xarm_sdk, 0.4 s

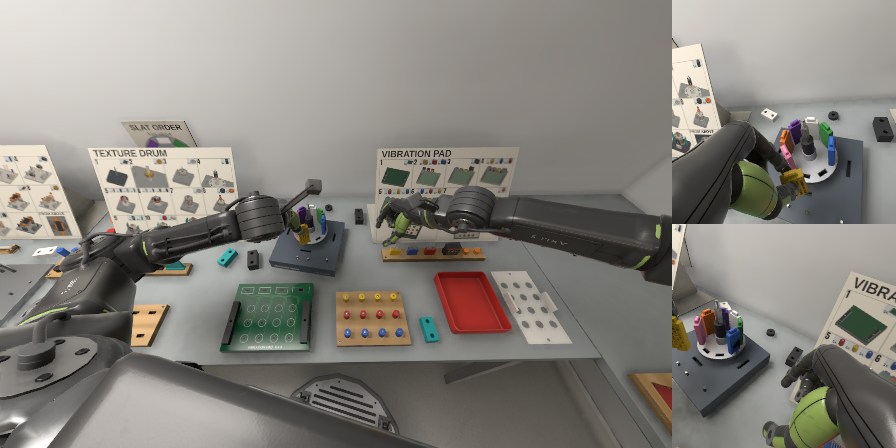R 480 -7 165, -17 38 -91, 91 42 0, 28, tips 15 17 124, 15 77 125, 6 43 74, -10 40 66, -21 39 59. L 437 203 169, 24 -28 -93, -73 -68 2, 0, tips 15 -35 124, 16 -55 125, 7 -45 63, -10 -43 55, -22 -42 51. Base. Camera 99 20 610, 64 16 -75, 25 -97 0
right.set_servo_cartesian([479.9, -6.8, 164.9, 179.8, -24.8, 114.9])
right.set_gripper_position(247)
right.move_thumb(15.3, 17.0, 124.1)
right.move_index(14.8, 76.6, 125.5)
right.move_middle(6.0, 43.3, 74.0)
right.move_ring(-10.0, 40.0, 65.9)
right.move_little(-20.9, 38.7, 59.4)
left.set_servo_cartesian([437.2, 202.6, 168.9, 178.8, -21.7, -46.7])
left.set_gripper_position(0)
left.move_thumb(15.4, -35.0, 123.7)
left.move_index(16.3, -54.5, 125.1)
left.move_middle(6.8, -45.2, 62.8)
left.move_ring(-9.8, -43.0, 55.5)
left.move_little(-22.0, -42.2, 50.5)
base.move(0.0, 0.0, 0.0)

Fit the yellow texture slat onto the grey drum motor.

right.set_servo_cartesian([479.8, -7.2, 164.0, 179.8, -24.8, 114.9])
right.move_thumb(15.2, 17.1, 124.1)
right.move_index(15.0, 76.3, 124.7)
right.move_middle(5.9, 43.4, 73.8)
right.move_ring(-10.1, 40.0, 66.1)
right.move_little(-20.7, 38.8, 59.4)
left.set_servo_cartesian([473.5, 178.9, 158.8, 178.8, -21.5, -38.7])
left.move_thumb(19.7, -61.8, 112.5)
left.move_index(21.4, -29.7, 112.4)
left.move_middle(6.8, -45.2, 62.7)
left.move_ring(-10.0, -42.4, 56.1)
left.move_little(-21.7, -42.2, 50.5)
